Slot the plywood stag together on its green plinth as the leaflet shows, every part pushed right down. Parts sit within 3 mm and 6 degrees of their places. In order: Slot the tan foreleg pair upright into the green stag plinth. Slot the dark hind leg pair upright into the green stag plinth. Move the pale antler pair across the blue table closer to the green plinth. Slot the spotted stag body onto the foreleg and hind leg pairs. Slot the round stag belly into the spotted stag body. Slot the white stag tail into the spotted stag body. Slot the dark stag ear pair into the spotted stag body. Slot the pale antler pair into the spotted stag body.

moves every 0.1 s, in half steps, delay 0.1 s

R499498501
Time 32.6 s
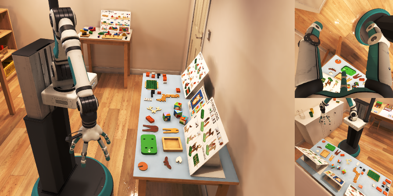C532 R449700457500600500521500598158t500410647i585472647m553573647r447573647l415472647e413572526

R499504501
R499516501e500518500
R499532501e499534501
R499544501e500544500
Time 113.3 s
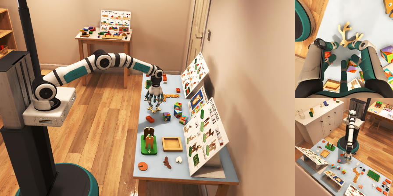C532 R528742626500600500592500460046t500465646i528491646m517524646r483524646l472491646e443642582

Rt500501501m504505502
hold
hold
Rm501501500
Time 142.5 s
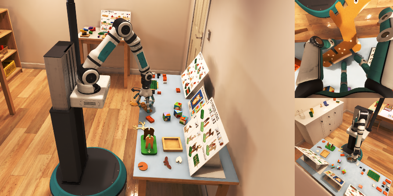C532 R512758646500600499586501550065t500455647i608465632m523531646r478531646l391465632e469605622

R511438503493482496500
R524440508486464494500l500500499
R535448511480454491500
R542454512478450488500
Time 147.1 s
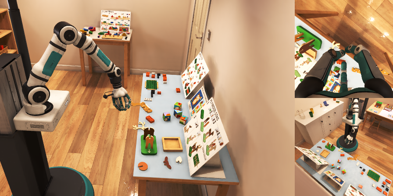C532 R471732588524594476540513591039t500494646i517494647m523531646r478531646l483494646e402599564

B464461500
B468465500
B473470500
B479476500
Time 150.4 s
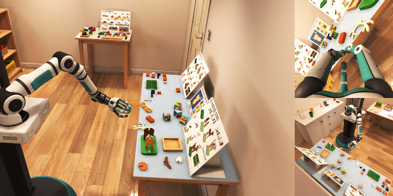C532 R481749611594528480478593528039t500494646i517494647m523531646r478531646l483495646e388646577

R480524594481460477500
R477524586483462477500
R475524577486466480500
R478522563489472483500
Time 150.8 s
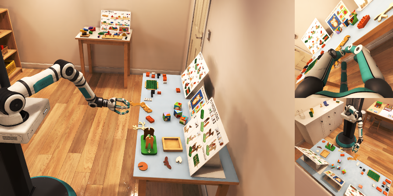C532 R478754633599510506490599508039t500494646i517494647m523531646r478531646l483495646e386661582

R482516551492478486500
R492512532494484491500
R500508517497490494500
hold
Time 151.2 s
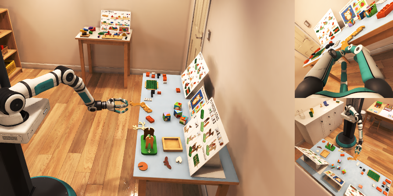C532 R475758645598501522499600500039t500494646i517494647m523531646r478531646l483495646e385672584

R500498500
hold
R499498499
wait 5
R516496499
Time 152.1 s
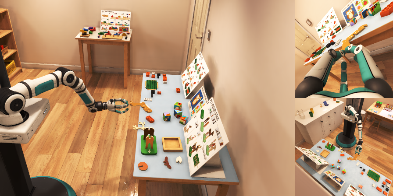C532 R475759646597500523500600500039t500494646i517494647m523531646r478531646l483495646e385673584

R534494501500498500500
R548494507
R554496509
R554498512
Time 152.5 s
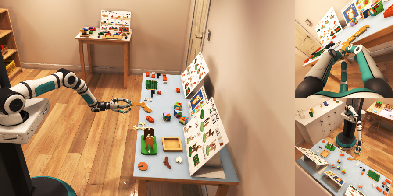C532 R482758647597500524500600500039t500494646i517494647m523531646r478531646l483495646e387675582

R549498511
R537502506
R523504503
R511502500
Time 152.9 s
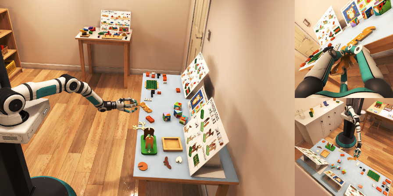C532 R493759649597500524500600500039t500494646i517494647m523531646r478531646l483495646e391684578

hold
R499496499
hold
hold
hold
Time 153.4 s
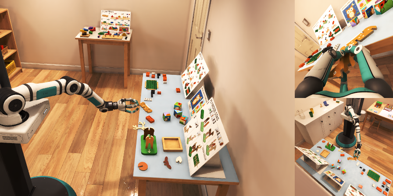C532 R495760649597500524500600500039t500494646i517494647m523531646r478531646l483495646e391685578

Rt500502499i496501500m496495502r504494502l504501500
hold
Rm496495502
Rm496494501r504494501
Rm496494501r504494501
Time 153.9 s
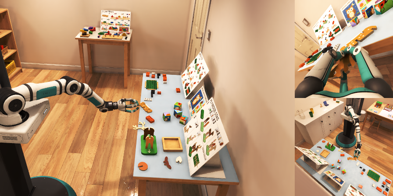C532 R495760649597500524500600500030t500495645i514495647m519527649r481526649l485495647e391685578

Rm496494501r504494501
Rm496494500r504494500
Rm496494500r504494500
Rm496494500r504494500
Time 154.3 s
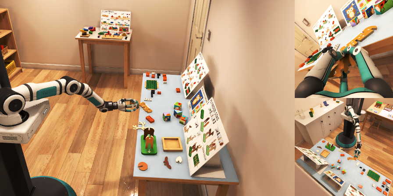C532 R495760649597500524500600500018t500495645i514495647m514519650r486519650l486495647e391685578

Rm496494500r504495500
Rm496494500r504495500
Rt500501499r504494500l502501500
Rt500501498m496493499r505493498l503502499
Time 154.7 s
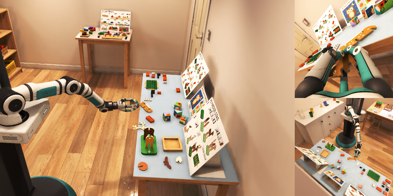C532 R495760649597500524500600500014t500495645i514495647m512516651r489516651l486494647e391685578

Rm495492497l503504499
Ri499502499r503494497l504505498
Rt500502499i498503498m497494498l504506497
hold
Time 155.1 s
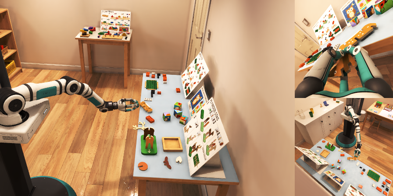C532 R495760649597500524500600500011t500494644i514494647m510515651r491515651l486494647e391685578

R499494499
R496476499t500501500i499502500l500501499
R497456497i498503500
R509438483507508502500i497504499l500502499
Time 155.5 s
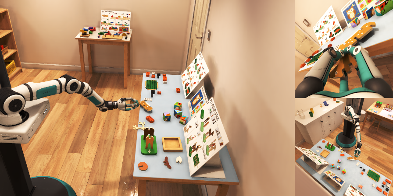C532 R494757650597500524500600500011t500495645i514494647m510515652r491515651l486494647e391683578

R525428462511516503500t500503500i497505498l501504499
R543426444515522505500t500504499i496506497l502505499
R556430429521528505500l502507499
R562432421524532505500
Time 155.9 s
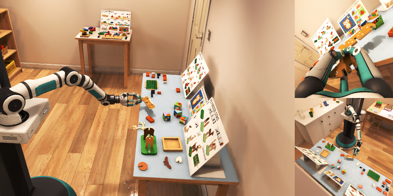C532 R502742640599501512498599510011t500496645i514496647m509516652r490515651l486495647e393669578

R559434418524532505500
R554438415525532506500
R550442413527532505500
R548440412528534503500
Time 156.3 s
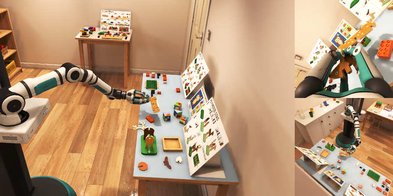C532 R516728619599506485499595532011t500496645i514496647m509516652r490516652l486496647e399658571

R545440409530534505500
R538442410530532505500
R534444409530532505500
R531444409532534505500
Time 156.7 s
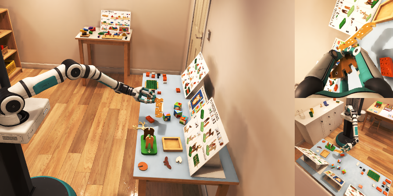C532 R526716599592515464506585552011t500496645i514496647m509516652r490516652l486496647e403650565

R527444410534534503500
R524446410535534502500
R521448410537532503500
R517448411538532502500
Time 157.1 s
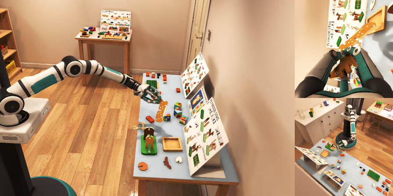C532 R531706581582528450518571568011t500496645i514496647m509516652r491516652l486496647e405644559

R512448411541534502500
R507450412541534502500
R504454415541532502500
R499458418544532502500
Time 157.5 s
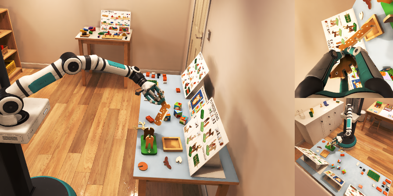C532 R533696562568546442535549580011t500496645i514496647m509516652r491516652l486496647e407635550

R496460421547532502500
R493464426547532502500
R490470432547532502500
R487474438547532502500
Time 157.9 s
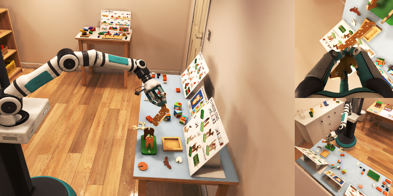C532 R533689546553567448555520581011t500496645i514496647m509516652r491516652l486496647e407626540

R485480442548532504500
R484486446549530505500
R483492450548530507500
R478502457548532507500
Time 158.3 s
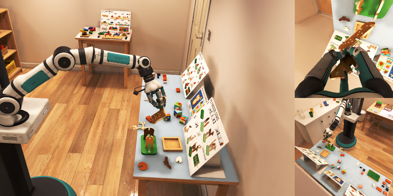C532 R530687534540584464573494569011t500496645i514496647m509516652r491516652l486496647e406620529

R477516461548532509500
R474530464548530512500
R471546467546530514500
R469552471545532515500
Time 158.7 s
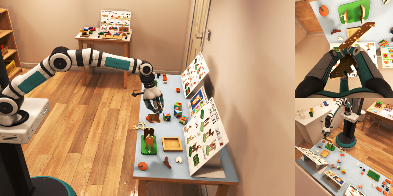C532 R524692527527596489587480544011t500496645i514496647m509516652r491516652l486496647e406617520

R469552474544532516500
R474548475541530513500
R479542478538528511500
R483538483531524509500
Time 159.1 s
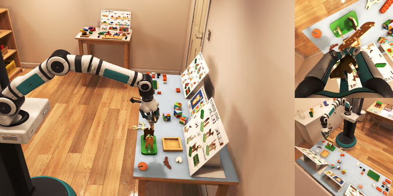C532 R518705522517597517597481512011t500496645i514496647m509516652r491516652l486496647e408618509

R488538487524518508500
R492532491515512505500
R496524493507506502500
R497512497
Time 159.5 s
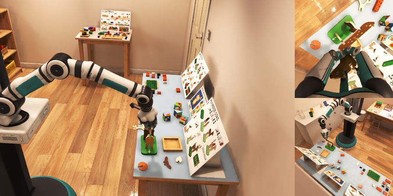C532 R517712521516595527599484500011t500496645i514496647m509516652r491516652l486496647e409619506

hold
hold
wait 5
R499504499503502500500
R500512497
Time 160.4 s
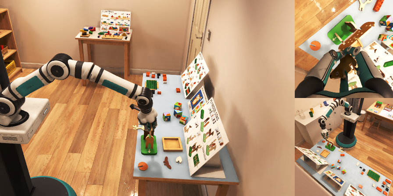C532 R517713521516595528599484500011t500496645i514496647m509516652r491516652l486496647e409620506

R500514497
R500512497503500500500
R497512497
R497512497
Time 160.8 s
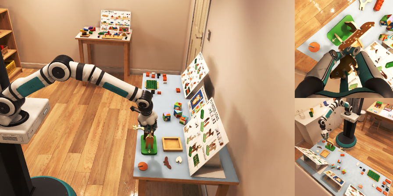C532 R517716521515594529599484499011t500496645i514496647m509516652r491516652l486496647e411622506

R499514499
R499514499
R499514499
R497514497
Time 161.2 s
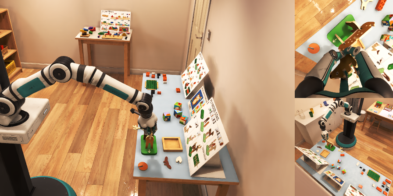C532 R517720520515594529599484499011t500496645i514496647m509516652r491516652l486496647e412623505

R496514499
R496514499
R497514500
R499514499
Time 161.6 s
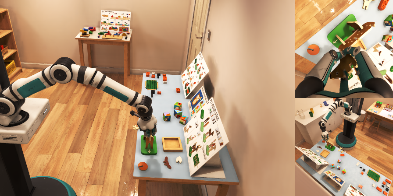C532 R517724520515594529599484499011t500496645i514496647m509516652r491516652l486496647e412624505

R499514499
R499514499
R497508497
R497502497
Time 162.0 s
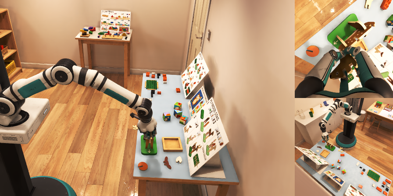C532 R517727521516594529599484499011t500497645i514496647m509516652r491516652l486496647e413626505

hold
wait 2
Rt500491500i507498500m504506500r496506500l493498500
Rm505505500r495505500l494497500
R497500500t500490500i506497500m506504500r494504500l494497500
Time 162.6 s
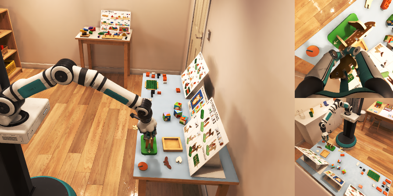C532 R517727520516594530599484499013t500495645i514496647m510517652r490517651l485496647e413626505

Rt500495501i506497500m506505500r494504500l494497500
Rt500498502i506497499m505505500r495505500l494498499
Ri506498499m504506500r496506500l493498499
Ri507498499m504506499r496506499l493498499
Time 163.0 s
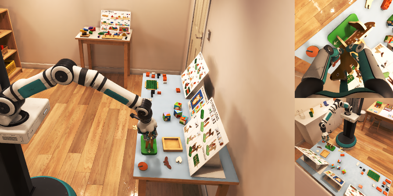C532 R517728521515594529599484499031t500486646i522493646m516523652r484522651l478493646e413626505

R499498499i509497500m504506499r496506499l492497500
Ri510497501m504505499r497504499l491497501
Ri511497501m502502498r499501498l490497501
Rm500500498
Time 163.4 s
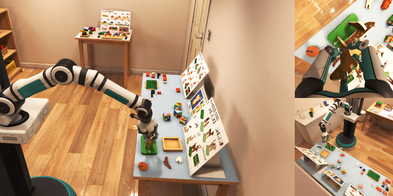C532 R517728521515594529599484499041t500486647i531490646m521529651r479529650l469490646e413626505

Rm499498498r501498498
R497494497m498497497r501498498l498499500
R497478497
R499458499
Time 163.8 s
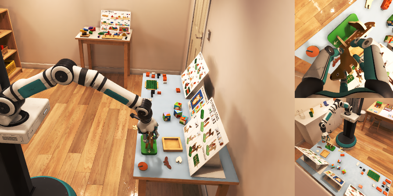C532 R517727520515594529599484499038t500486647i539488646m520527647r480527647l462488647e413625505

R499438499
R499422499
R497414497
R496420499
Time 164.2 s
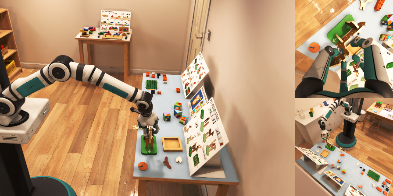C532 R517713520516594529599484499037t500486647i539488646m519526646r481526647l462487647e409619505

R497450497
R499482499
hold
hold
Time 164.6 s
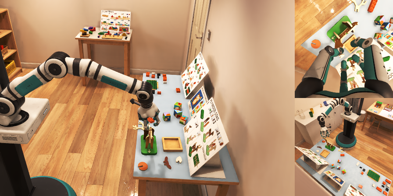C532 R517704520516594529599484499037t500486647i539488646m519526646r481526647l462487647e408618506

Rt500499500l499500500
Rt500489504i507497502m505507503r495507502l493498502
Rt500467508i518494504m514519505r485522505l481494504
Rt500448506i534488503m526536503r475534503l465489503
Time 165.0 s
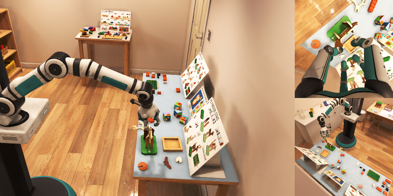C532 R517704520515594529599484499047t500479649i543486648m522530648r478530648l458486648e408618506

Rt500445498i535488499m527537498r475534499l465488499
Rt500462494i525492497m520527495r482525495l476492496
Rt500476493i516495496m510514495r489515495l485495496
Rt500488496
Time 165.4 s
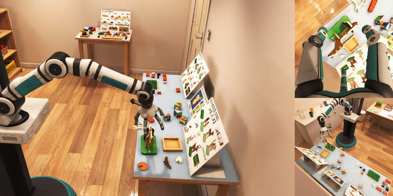C532 R517704520515594529599484499150t500419650i579474648m550569648r451567649l421474648e408618506

Rt500493498m502503499
Rt500496499
R497492497t500504499i499501500m499498500r501499500l501501500
R495472489496502499500t500509500i495502500m496495500r503496500l505502500
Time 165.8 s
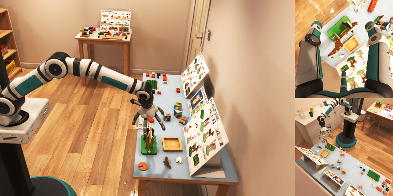C532 R517704520515594529599484499158t500409647i585472647m553573647r447572647l415472647e408618506

R490448479493504496500t500512500i492503500m495493500r505493500l508503500
R484424466490508493500t500510500i491503500m494492500r506492500l509503500
R478410452486510491500t500508500i490503500m494492500r506492500l509503500
R472418433480514494500t500505500i490503500m494491500r506492500l510503500
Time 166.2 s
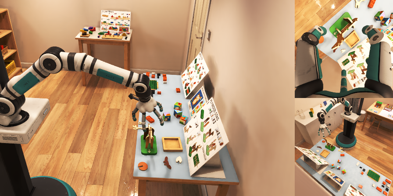C532 R515692514521595523598480496140t500423647i575476647m546564647r454564647l425476647e403612505

R472446422476516498500t500504500i490503500m494491500r506491500l510503500
R487514432480514505500t500505500i490503500m493491500r506491500l510503500
R502582451486510514500t500506500i490503500m493491500r506491500l510503500
R509620466491508517500t500507500i490503500m493491500r507491500l510503500
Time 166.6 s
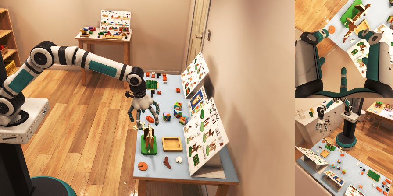C532 R511688499521597507597479489118t500430647i563479647m538553647r461553647l437480647e396605504

R506626477494506517500t500507500i489503500m493491500r507491500l510503500
R500622483495502515500t500508500i489504500m493491500r507491500l510503500
R496620484497502514500t500508500i489504500m493491500r507491500l511504500
R492612486498502513500t500509500i489504500m494491500r507491500l511504500
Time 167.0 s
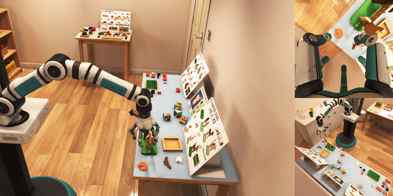C532 R512715494508600502599492486094t500439647i551484647m530542647r469543647l449483647e408619502

R489598488498502510500t500509500i495502500m497495500r503496500l505502500
R492580491498502507500t500509499i495502499m497496499r503496499l505501499
R492564494497500506500t500510499l504501499
R493544496t500506500i497501500
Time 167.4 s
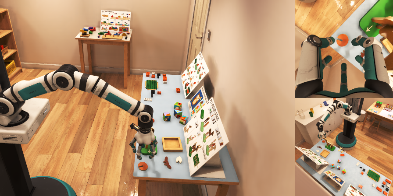C532 R510736492501600500599499485075t500450647i542487647m525535647r474536647l457486647e416631501

R496528499500500500500t500505500m500499500r501499500
Rt500502500i497501500m498497500r502497500l503501500
R499502499t500506498i490503497m494492498r506491498l510503498
R499498499t500502500i498500500m499499500r500499500l501500500
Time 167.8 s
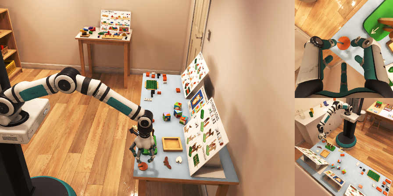C532 R510742492500600500599500485067t500457647i539488647m524533646r476533646l461487646e418634501

Ri503499501m502503501r498502501l498499501
Rt500498501i508497501m503503501r495507501l495498501
hold
Ri503499500r498503500l498500500
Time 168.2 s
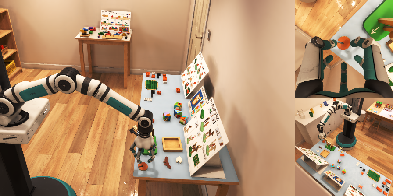C532 R510742492500600500599500485068t500458647i541487646m524533646r475535646l461487647e418634501

hold
hold
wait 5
R496518499500502500500
R494538500
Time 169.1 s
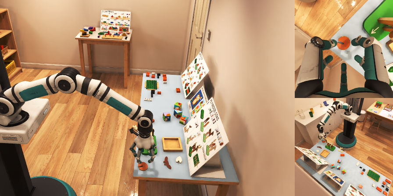C532 R510742492500600500599500485069t500458647i543486647m524533646r473536646l459487647e418634501

R496552499
R496552499
R496546499
R497534500
